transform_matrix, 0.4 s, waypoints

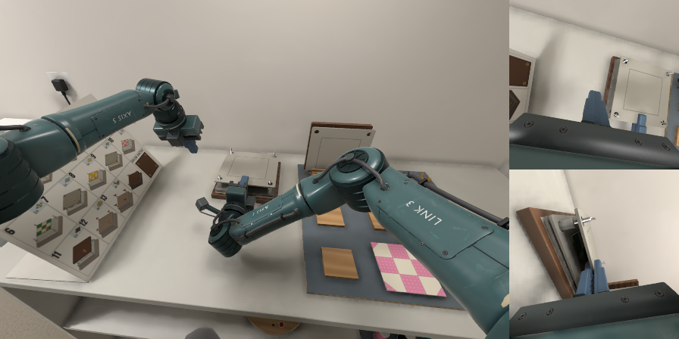R 609 -89 61, 93 -35 -6, 5 -2 100, 4. L 697 47 138, 37 -22 -90, -34 -94 9, 0. Base. Head -12 38. Camera 114 -17 493, 77 -16 -61, -20 -98 0
right matrix: 0.352 0.055 0.934 0.609 0.936 -0.022 -0.351 -0.089 0.002 0.998 -0.059 0.061; gripper: 0.004
left matrix: 0.865 -0.340 0.369 0.697 -0.274 -0.936 -0.222 0.047 0.421 0.091 -0.902 0.138; gripper: 0.000
base: 0.000 0.000 0.000
head: -0.201 0.660

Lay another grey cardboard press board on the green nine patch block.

right matrix: 0.351 0.076 0.933 0.609 0.937 -0.026 -0.350 -0.089 -0.002 0.997 -0.080 0.057; gripper: 0.000
left matrix: 0.865 -0.340 0.369 0.697 -0.274 -0.936 -0.222 0.047 0.421 0.091 -0.903 0.138
head: -0.200 0.659
